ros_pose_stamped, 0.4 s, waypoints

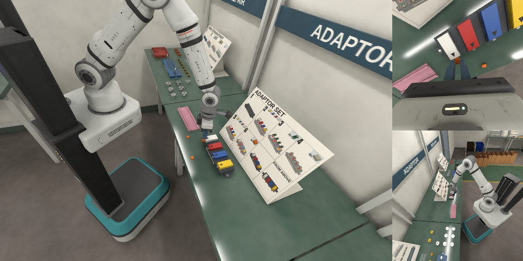R 263 -421 874, 0 0 -100, -85 -53 0, 12. Base. Camera -263 -694 1480, 61 37 -70, 58 -81 7
pose: {position: {x: 0.2630, y: -0.4210, z: 0.8735}, orientation: {x: -0.873, y: 0.487, z: -0.001, w: 0.002}}
gripper: {position: 0.0121}
base: {forward: 0.0000, left: 0.0000, turn_left: 0.000}

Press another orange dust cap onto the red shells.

pose: {position: {x: 0.2203, y: -0.4516, z: 0.8510}, orientation: {x: -0.951, y: 0.309, z: 0.000, w: -0.002}}
gripper: {position: 0.0002}
base: {forward: 0.0001, left: 0.0000, turn_left: 0.000}
